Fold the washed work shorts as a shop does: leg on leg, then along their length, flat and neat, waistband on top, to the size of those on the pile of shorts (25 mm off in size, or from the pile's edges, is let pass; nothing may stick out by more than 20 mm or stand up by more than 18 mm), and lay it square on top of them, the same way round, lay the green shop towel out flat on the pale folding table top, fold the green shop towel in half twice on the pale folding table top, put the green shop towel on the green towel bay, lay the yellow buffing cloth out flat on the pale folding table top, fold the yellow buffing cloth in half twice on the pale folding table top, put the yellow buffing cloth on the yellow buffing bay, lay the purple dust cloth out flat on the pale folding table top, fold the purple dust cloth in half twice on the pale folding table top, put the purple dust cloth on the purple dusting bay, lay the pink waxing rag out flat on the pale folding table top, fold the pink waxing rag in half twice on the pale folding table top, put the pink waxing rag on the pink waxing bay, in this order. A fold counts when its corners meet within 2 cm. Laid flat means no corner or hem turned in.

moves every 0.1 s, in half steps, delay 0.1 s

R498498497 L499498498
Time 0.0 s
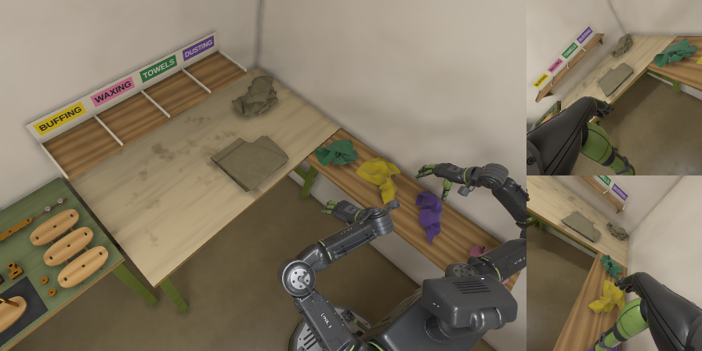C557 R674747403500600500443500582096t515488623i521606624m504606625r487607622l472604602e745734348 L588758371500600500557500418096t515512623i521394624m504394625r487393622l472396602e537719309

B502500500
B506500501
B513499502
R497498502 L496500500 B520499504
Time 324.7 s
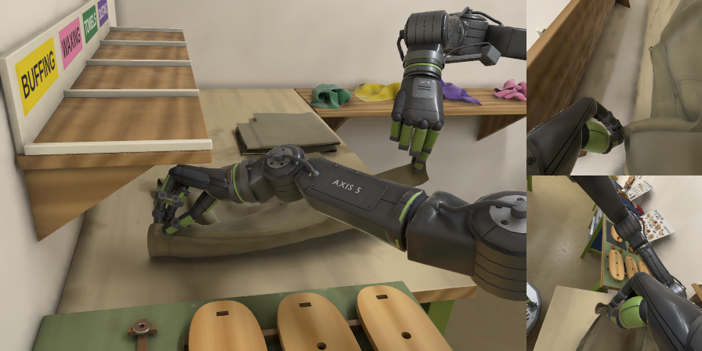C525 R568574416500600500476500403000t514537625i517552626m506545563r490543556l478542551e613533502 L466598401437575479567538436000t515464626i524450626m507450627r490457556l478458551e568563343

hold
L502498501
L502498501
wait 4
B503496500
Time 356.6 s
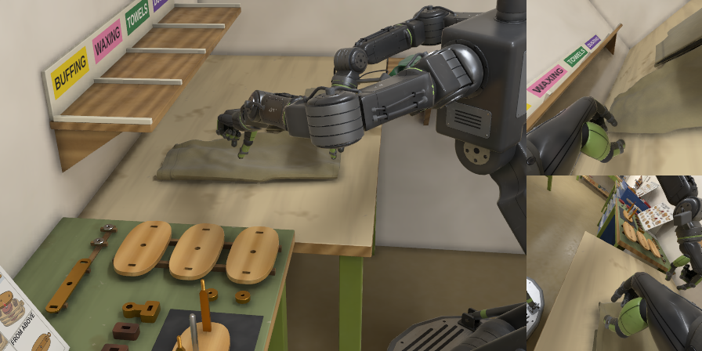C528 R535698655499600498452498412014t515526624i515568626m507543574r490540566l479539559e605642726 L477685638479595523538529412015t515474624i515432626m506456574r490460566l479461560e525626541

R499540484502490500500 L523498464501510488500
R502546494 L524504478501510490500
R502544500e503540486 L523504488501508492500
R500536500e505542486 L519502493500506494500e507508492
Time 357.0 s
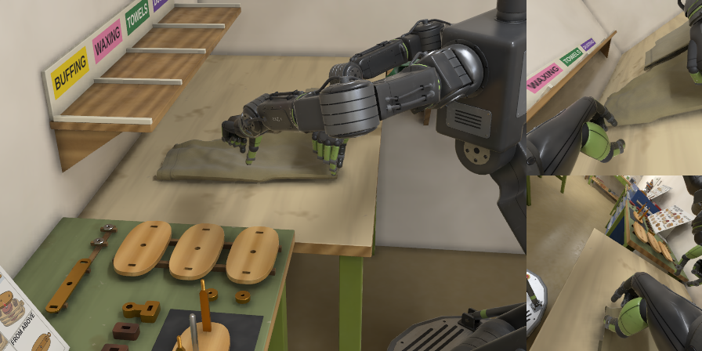C528 R535707652500600499458499409014t515526624i515568626m507543574r490540566l479539559e602650721 L482685631489596525534527410015t515474624i515432626m506456574r490460566l479461560e531620537

R500518500
R502504500502500500500
L504498500
R504498500
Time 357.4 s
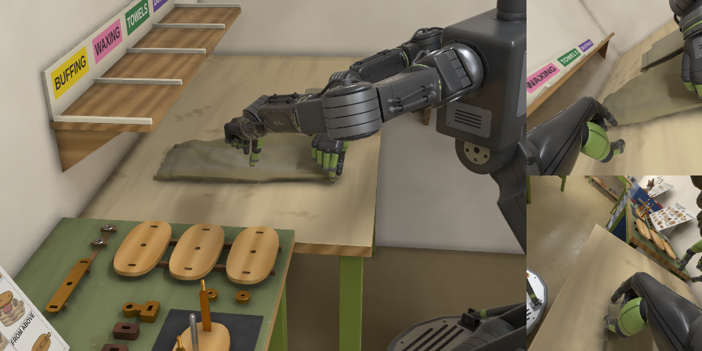C528 R535711652500600500458500409014t515526624i515568626m507543574r490540566l479539559e603655719 L483685630491596525533527409015t515474624i515432626m506456574r490460566l479461560e532621536

Rt500506500i500494500
R500498502
Ri500494500
R498498500t500505500i500494500
R500498502t500504500i501494500
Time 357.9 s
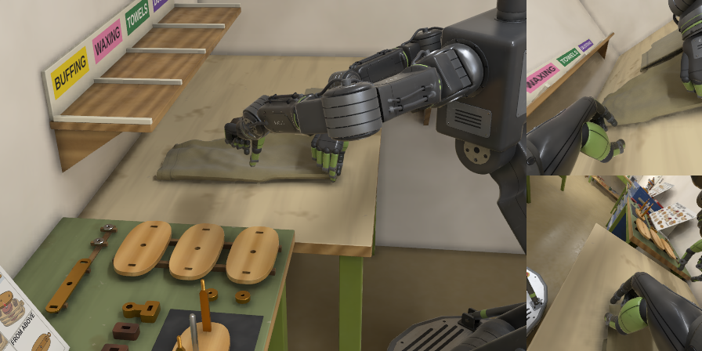C528 R534711652500600500458500409006t515531624i515562626m507543574r490540566l479539559e603655719 L483685630491596525533527409015t515474624i515432626m506456574r490460566l479461560e532621536

Rt500505500i501493500
Rt500505500i501493500 L504496502
R502496500t500505500i501493499
Rt500506500i501492498
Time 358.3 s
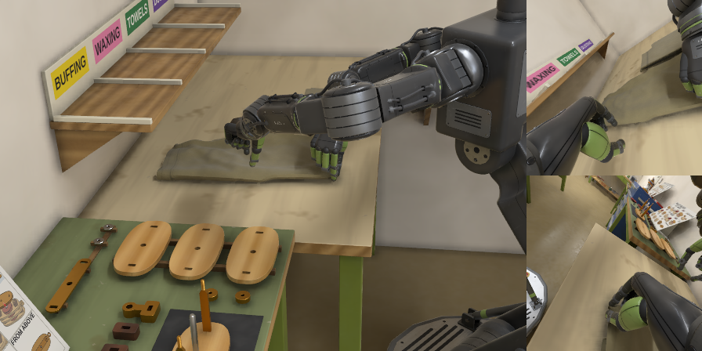C528 R534711652500600500458500409000t515536625i516555626m507543574r490540566l479539559e603655719 L483685630491596525533527409015t515474624i515432626m506456574r490460566l479461560e532621536

Rt500507499
Rt500509499
Rt501508498i501494498
Rt501512496i502489496m500500498r500500498l500501498
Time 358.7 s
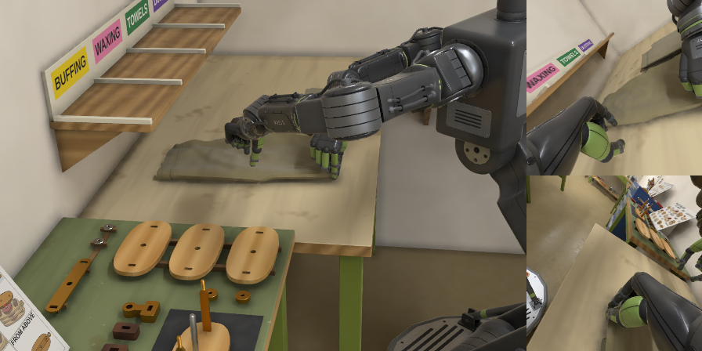C528 R534710652500600500458500409000t515538626i516553626m507543574r490540566l479539559e602655719 L483685630491596525533527409015t515474624i515432626m506456574r490460566l479461560e532621536

Rt501514495i502486495m500500497r500500497l501500497
Rm500500497r500500497l501500497
Rm500500497r500500497l501501497
Rm500500497r500500497l500500498
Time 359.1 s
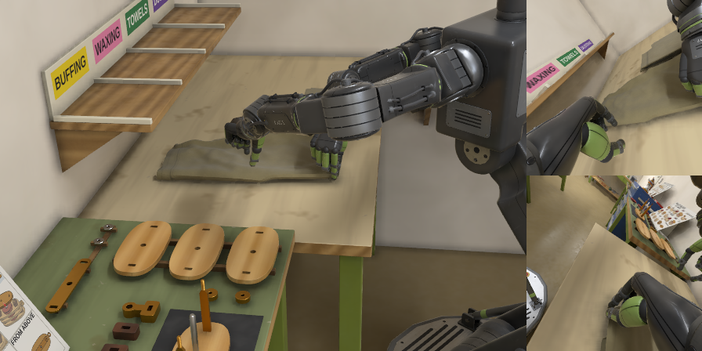C528 R534710652500600500458500409000t515539625i516553626m507543570r490540562l479539556e602655719 L483685630491596525533527409015t515474624i515432626m506456574r490460566l479461560e532621536

Rm500500497r500500497l500500498
Rm500500497r500500497l500500498
Rm500500497l500501498
Rm500500497r500501497l500501498
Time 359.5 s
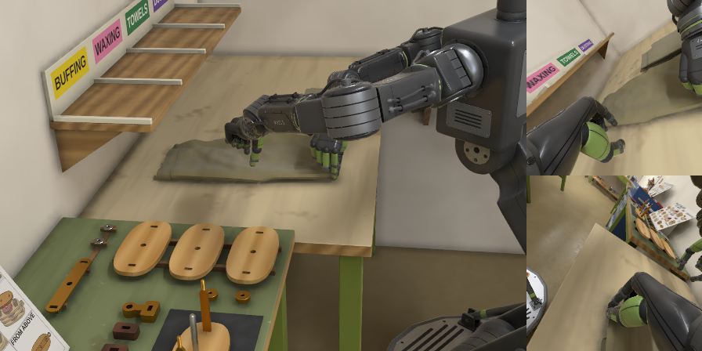C528 R534710652500600500458500409000t515539625i516553626m507543567r490540559l479540554e602655719 L483685630491596525533527409015t515474624i515432626m506456574r490460566l479461560e532621536

Rm500500497l500501498
Rm500501498
Rm500501498r499501499l500501499
Rm500501499
R502494500m500501499r500502499
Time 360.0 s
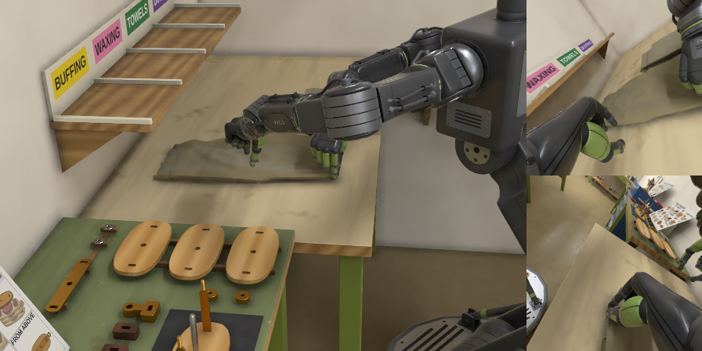C528 R534710652500600500458500409000t515539625i516553626m507544563r490541556l478541551e602655719 L483685630491596525533527409015t515474624i515432626m506456574r490460566l479461560e532621536

R500482502498500502500
R500466504496500502500
R500454506494500504500
R495446508492500503500
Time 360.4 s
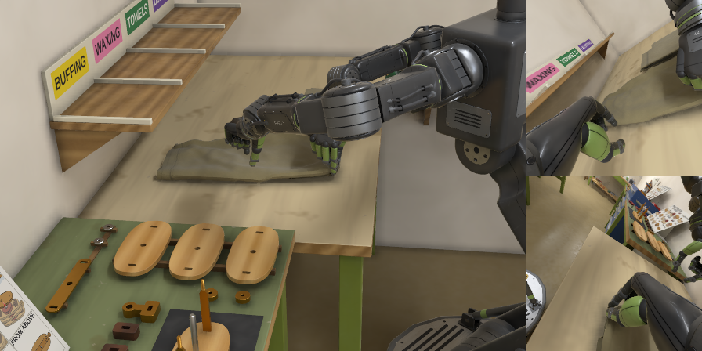C528 R534706653499600498458498409000t515539625i516553626m507545563r490543556l478542551e603654720 L483685630491596525533527409015t515474624i515432626m506456574r490460566l479461560e532621536

R493444512490500503500
R491442519490500503500
R484442525490504505500
R477444532490508505500
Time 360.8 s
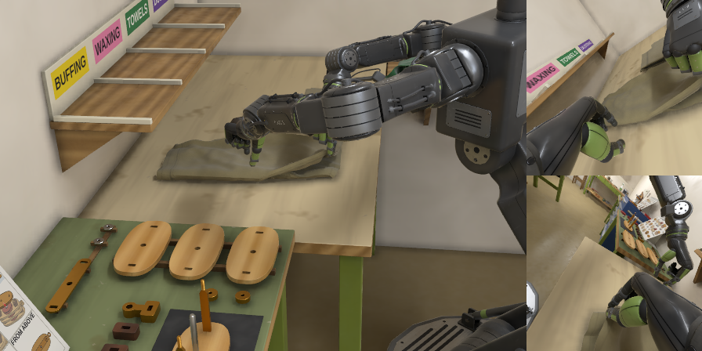C528 R531694656496599491458490410000t515539625i516553626m507545563r490543556l478542551e604651723 L483685630491596525533527409015t515474624i515432626m506456574r490460566l479461560e532621536

R471452542490510505500
R466462546487510507500
R466476548487508507500
R466488550489508507500e502504500
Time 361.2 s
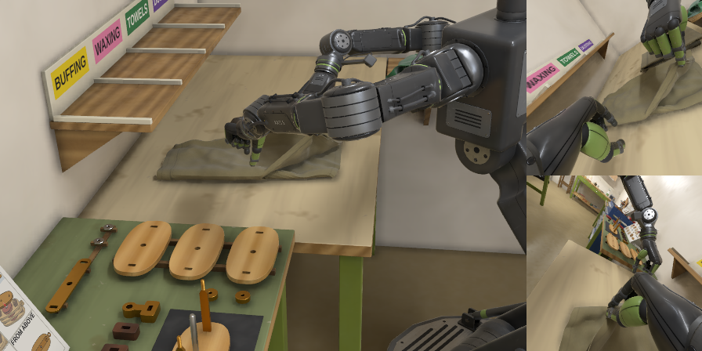C528 R524685664491598483452480414000t515539625i516553626m507545563r490543556l478542551e606650725 L483685630491596525533527409015t515474624i515432626m506456574r490460566l479461560e532621536

R466494550489508507500
R466496550489508507500
R467498544489508507500
R469498540491508507500
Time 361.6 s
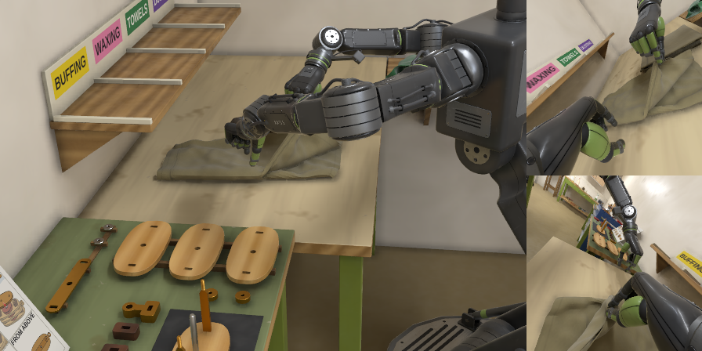C528 R516684675485596475449471419000t515539625i516553626m507545563r490543556l478542551e606652724 L483685630491596525533527409015t515474624i515432626m506456574r490460566l479461560e532621536

R475496532494506506500
R484496525496504504500e492490495
hold
hold
